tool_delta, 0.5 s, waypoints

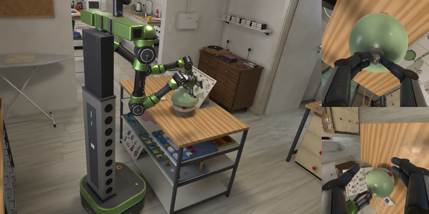R 340 765 1736, 53 78 33, -58 62 -53, 72, tips 0 -45 146, 12 44 147, -12 44 147. L 289 849 2025, -4 100 -7, 44 8 89, 20, tips 0 19 143, 12 -17 145, -12 -19 146. Base. Camera 1093, 4 47 88, 100 -9 0

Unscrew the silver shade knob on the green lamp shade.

R500500500t500500500i500500500m500500500 L500501499498505576501t500500500i500499500m500500500 B500500500
